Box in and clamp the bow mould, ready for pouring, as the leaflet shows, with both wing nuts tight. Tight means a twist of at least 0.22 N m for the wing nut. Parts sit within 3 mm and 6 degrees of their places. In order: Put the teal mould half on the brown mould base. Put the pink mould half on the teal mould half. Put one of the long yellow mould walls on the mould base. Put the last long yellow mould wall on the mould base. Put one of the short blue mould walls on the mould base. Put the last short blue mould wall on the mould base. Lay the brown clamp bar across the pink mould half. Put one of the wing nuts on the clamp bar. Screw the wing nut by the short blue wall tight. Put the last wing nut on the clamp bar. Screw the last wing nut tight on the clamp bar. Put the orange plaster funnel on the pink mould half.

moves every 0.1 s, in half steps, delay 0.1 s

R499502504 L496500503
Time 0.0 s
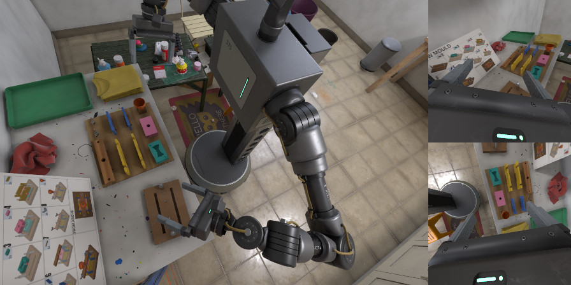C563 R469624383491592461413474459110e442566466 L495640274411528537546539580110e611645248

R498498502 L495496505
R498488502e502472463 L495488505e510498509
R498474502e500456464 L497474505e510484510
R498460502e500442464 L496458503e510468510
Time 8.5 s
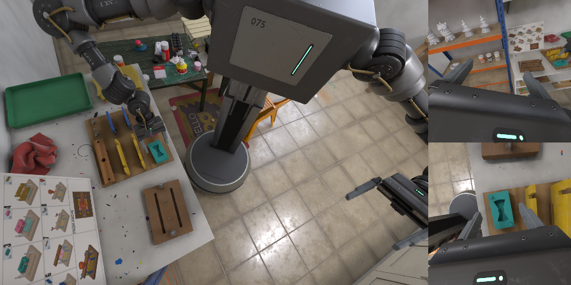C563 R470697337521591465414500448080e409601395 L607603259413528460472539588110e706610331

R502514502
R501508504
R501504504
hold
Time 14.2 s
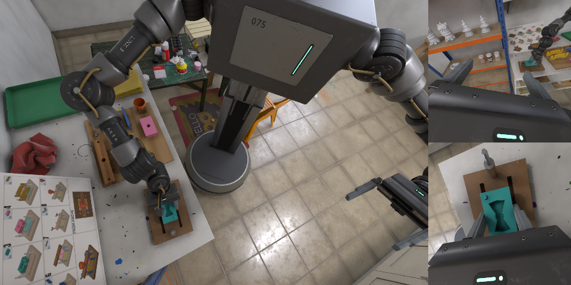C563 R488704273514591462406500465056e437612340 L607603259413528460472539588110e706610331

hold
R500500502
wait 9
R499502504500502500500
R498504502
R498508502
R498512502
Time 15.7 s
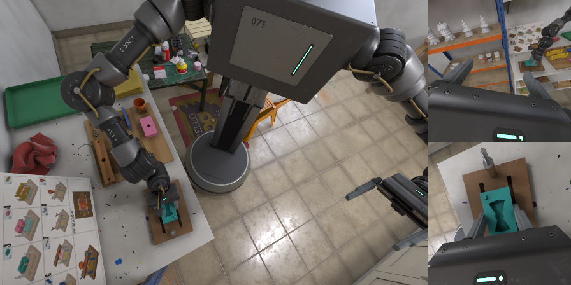C563 R488705273514592462406500466056e437613340 L607603259413528460472539588110e706610331

R499516504
R500516502
R500512502
R501508504
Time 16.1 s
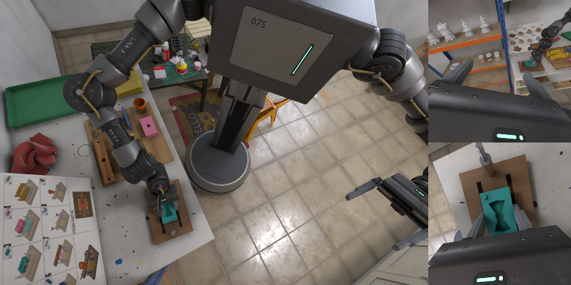C563 R487707273514592462406500466056e438614340 L607603259413528460472539588110e706610331

R501504504
hold
R500502502
hold
hold
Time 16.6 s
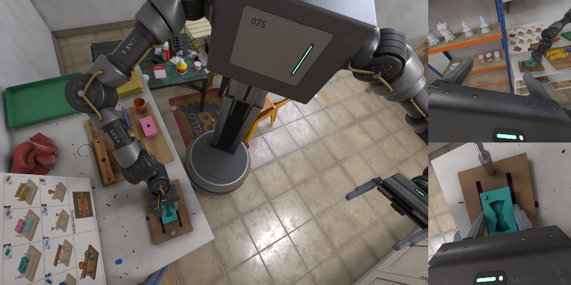C563 R487708273514592462406500466056e438615340 L607603259413528460472539588110e706610331

hold
hold
R500502502500500500516
hold
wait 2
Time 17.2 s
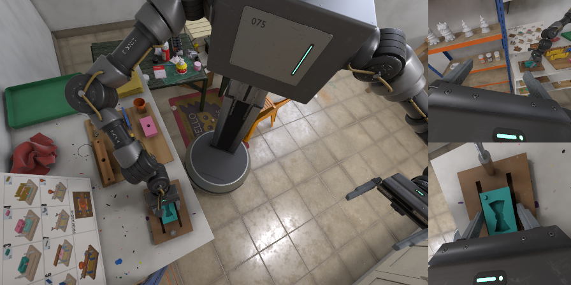C563 R487709273514592462406500466072e438615340 L607603259413528460472539588110e706610331

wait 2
R501490504
R499476504
R497454509
R495440521500500500505
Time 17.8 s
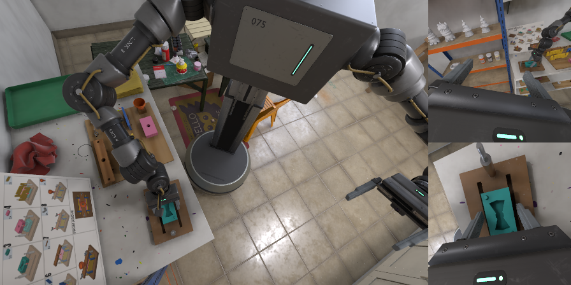C563 R487706274514592462406500466072e437614341 L607603259413528460472539588110e706610331

R484440549500498500500
R473454582
R463472606500496500500
R463486616500496500500
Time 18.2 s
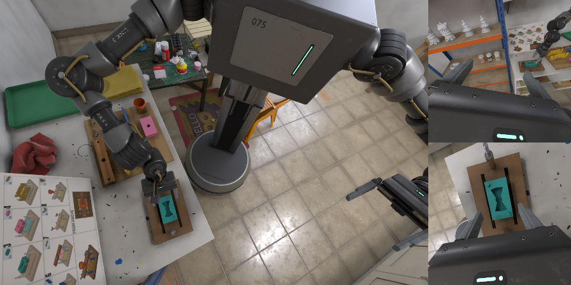C563 R484695284514591462406500465077e429608346 L607603259413528460472539588110e706610331

R462498620500496500500
R463502618502496500500
R461504618502494500500
R461502616e460480596
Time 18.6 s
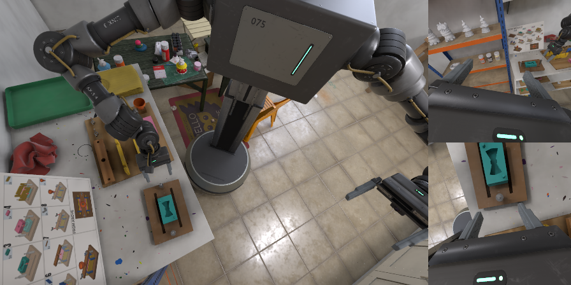C563 R476694307515592463407500463077e418606364 L607603259413528460472539588110e706610331

R462502620500496500500
R462502620500496500504
R461502618500494500500
R461502616
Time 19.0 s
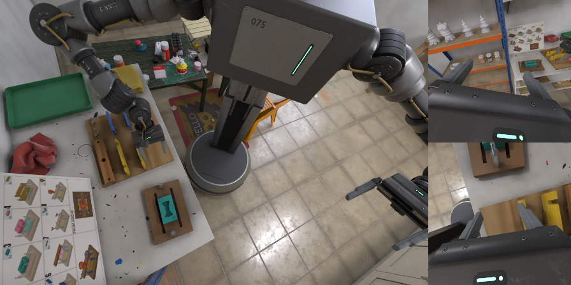C563 R469694330516592464408500460077e410601386 L607603259413528460472539588110e706610331

R463502616500496500500
R463506618500496500500
R465510614500496500500
R465518605500496500500
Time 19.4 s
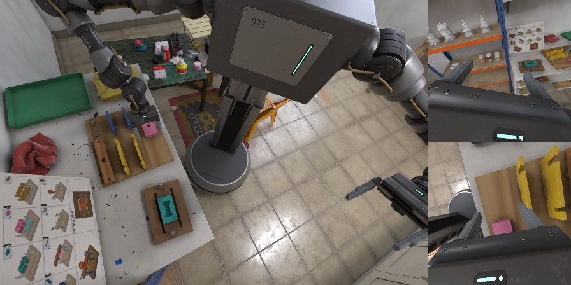C563 R461694352517592464410500457081e407594408 L607603259413528460472539588110e706610331

R472526584500496500503
R480532562
R490530536
R495524517
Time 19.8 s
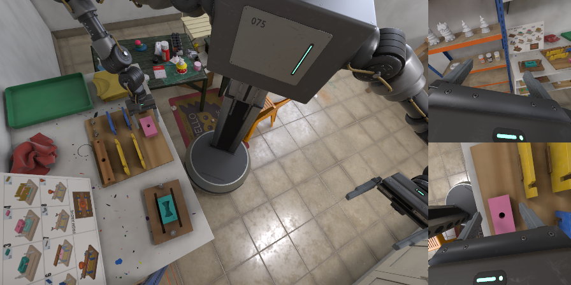C563 R456698367517592465411500455084e408588419 L607603259413528460472539588110e706610331

R501514506500500500496
R501508504
hold
R501504504
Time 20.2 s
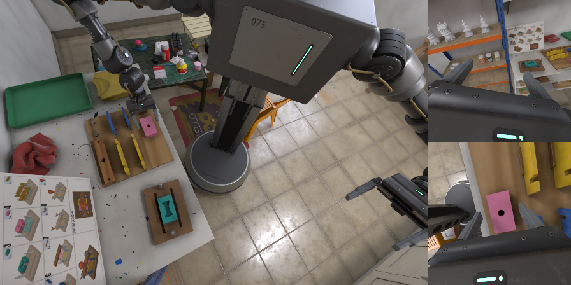C563 R455701368517592465411500455080e408589419 L607603259413528460472539588110e706610331

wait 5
R502504502
hold
hold
hold
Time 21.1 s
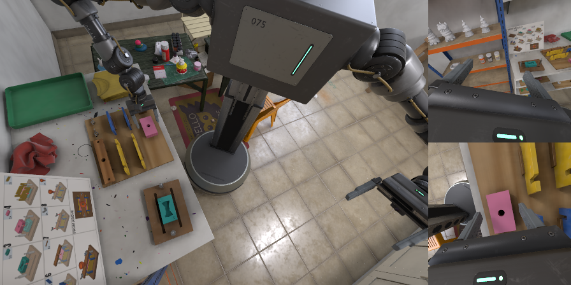C563 R456701368517592465411500455080e408590419 L607603259413528460472539588110e706610331

R502512502498500498496
R502524502498500498491
R502538502
R500546500
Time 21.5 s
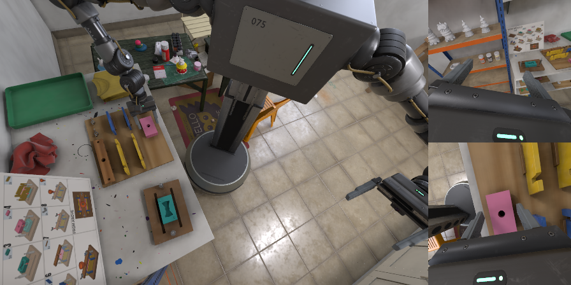C563 R456704368518592464411500455071e408591418 L607603259413528460472539588110e706610331

R502542500500498500500
R500530502
R500516502e499510482
hold
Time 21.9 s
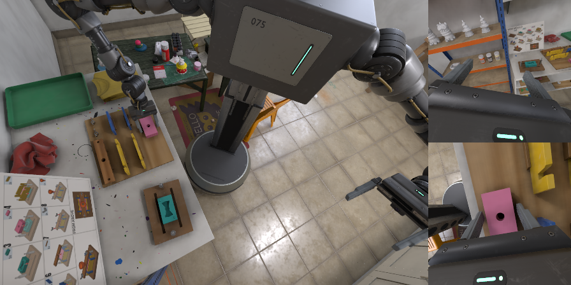C563 R456711367519592465411500454071e409597415 L607603259413528460472539588110e706610331

hold
R503500504500500500472
hold
R501502504
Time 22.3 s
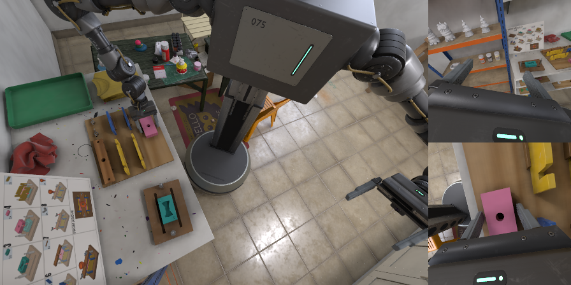C563 R456711367519592465411500454071e409597414 L607603259413528460472539588110e706610331

hold
hold
hold
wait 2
R500492502
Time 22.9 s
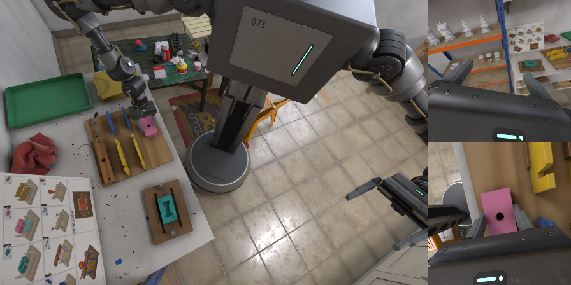C563 R456711367519592464411500454056e409597414 L607603259413528460472539588110e706610331

R502480500
R506458487
R511444472500502500500
R521438444
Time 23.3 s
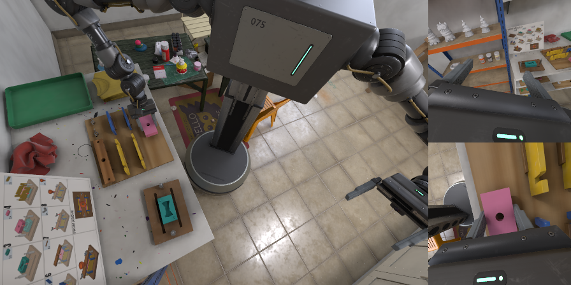C563 R456706366518592465411500454056e409594415 L607603259413528460472539588110e706610331

R531444418500504500500
R538456400
R537466394500504500500
R536470392
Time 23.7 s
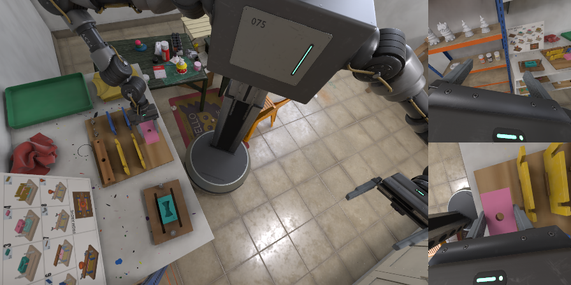C563 R462695350518592464410500456056e408593410 L607603259413528460472539588110e706610331

R536472392498504500500e508524381
R539474394500504500500e513520374
R539474394500504500500e521514371
R538474392500504500500e527508372
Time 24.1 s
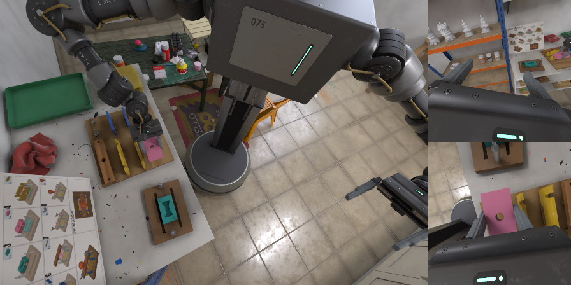C563 R469690328517592464409500459056e408598391 L607603259413528460472539588110e706610331

R538474392
R539474394500504500500
R539474396500504502500
R539474394500504502500
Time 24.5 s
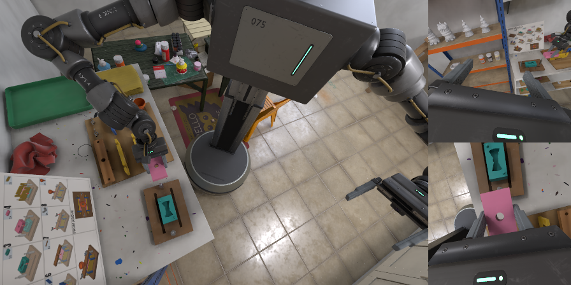C563 R476685307516592463408501461056e414599368 L607603259413528460472539588110e706610331

R539478394500504500500
R538492392500504500500
R537510396498504500500
R530538416498504500500
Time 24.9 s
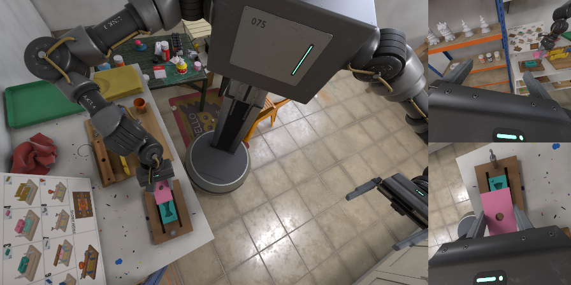C563 R484682285515592464407500464056e423598348 L607603259413528460472539588110e706610331

R522562437
R512570465e542540473
R506564487e530534485
R500546500
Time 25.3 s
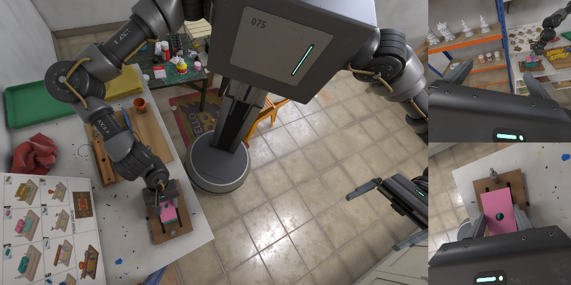C563 R488693273514592463406500465056e433604339 L607603259413528460472539588110e706610331

R499530504
R499514504
hold
R501502504
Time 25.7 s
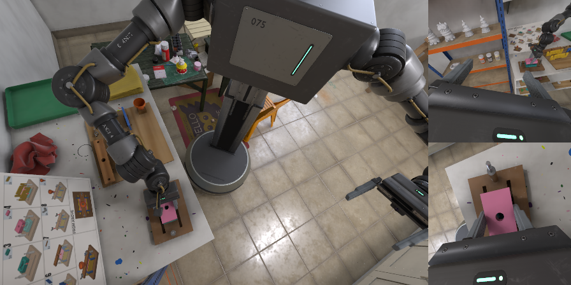C563 R488698273514592463406500465056e435608339 L607603259413528460472539588110e706610331

hold
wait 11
R500502502
R500506500
R500510502
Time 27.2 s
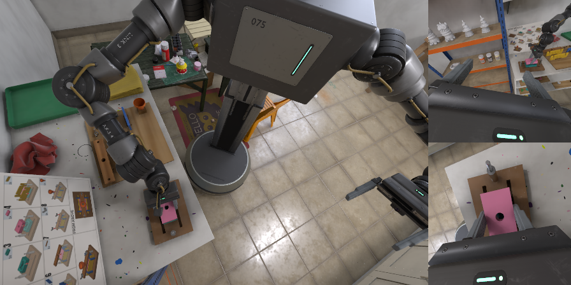C563 R488698273514592463406500465056e435608339 L607603259413528460472539588110e706610331

R500512502
R500514502500502500500
R500514502
R501510504
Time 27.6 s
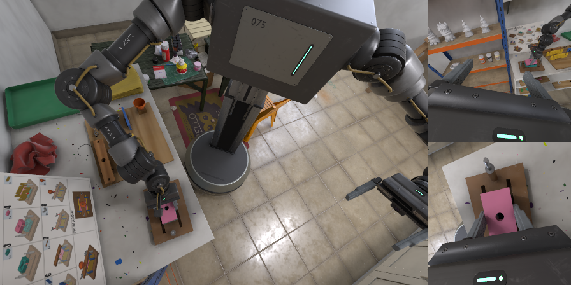C563 R487701273514592463406500466056e436609339 L607603259413528460472539588110e706610331

R501506504
R500504502
hold
hold
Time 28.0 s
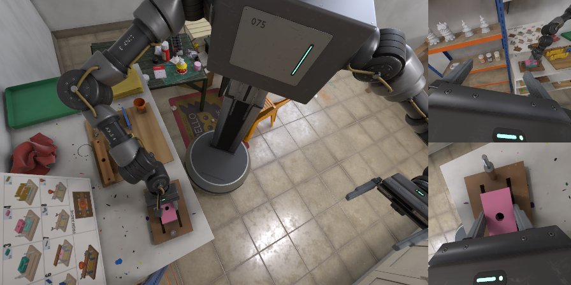C563 R487702273514592463406500466056e436610339 L607603259413528460472539588110e706610331

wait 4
R500502502500500500516
hold
hold
hold
